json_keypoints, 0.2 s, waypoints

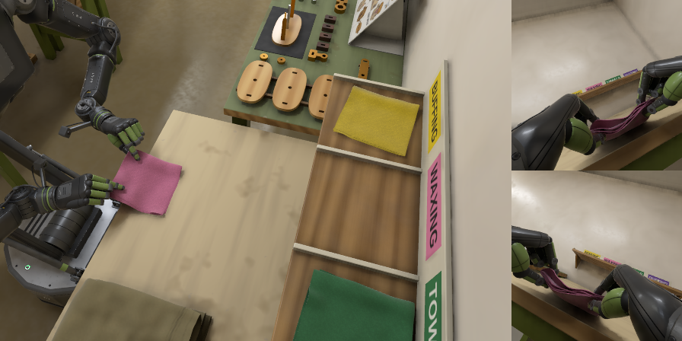R 400 -71 47, 75 43 -50, 52 7 85, 0, tips 15 36 126, 16 53 126, 6 45 63, -10 43 56, -22 42 51. L 401 38 48, 75 -43 -50, -52 6 -85, 0, tips 15 -32 124, 19 -48 125, 7 -45 63, -11 -42 56, -22 -42 51. Base. Camera 846 -497 896, -12 56 -82, 96 26 4
{"right": {"points": [309.7, -122.9, 107.4, 394.5, -71.6, 38.9, 405.0, -70.2, 55.9], "thumb": [15.0, 36.5, 125.8], "index": [16.4, 52.7, 125.9], "middle": [6.1, 45.3, 62.5], "ring": [-10.1, 42.6, 56.0], "little": [-21.7, 41.9, 51.1]}, "left": {"points": [310.9, 89.7, 107.7, 395.9, 38.3, 39.7, 406.4, 37.0, 56.7], "thumb": [15.0, -31.7, 124.3], "index": [19.1, -48.4, 124.7], "middle": [6.6, -44.7, 63.0], "ring": [-10.5, -42.5, 55.8], "little": [-21.9, -41.6, 51.0]}, "base": [0.0, 0.0, 0.000]}

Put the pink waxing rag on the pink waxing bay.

{"right": {"points": [343.3, -120.7, 162.8, 420.8, -70.0, 85.8, 433.1, -68.9, 101.6], "thumb": [16.3, 51.6, 121.1], "index": [18.6, 38.8, 121.3], "middle": [6.1, 45.0, 63.1], "ring": [-10.3, 42.8, 55.6], "little": [-21.0, 41.1, 51.8]}, "left": {"points": [339.5, 88.3, 162.5, 417.7, 38.0, 85.9, 429.9, 37.0, 101.7], "thumb": [15.9, -42.3, 121.3], "index": [19.4, -37.3, 119.8], "middle": [6.6, -44.5, 63.1], "ring": [-9.9, -41.9, 56.4], "little": [-21.4, -41.4, 51.2]}}
